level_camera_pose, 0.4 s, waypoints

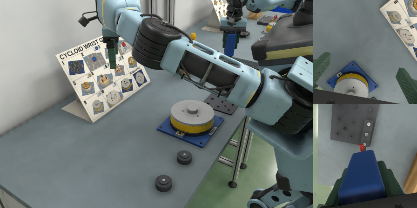R 335 474 1227, 0 100 1, -99 0 15, 42. L -146 387 890, 0 100 0, -7 0 100, 110. Base. Camera 688, 0 54 84, 100 0 0
R584618557500600501401500515042 L464597472500600500493500600110 B500500500

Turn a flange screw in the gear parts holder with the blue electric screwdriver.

R584620557500600501401500515032
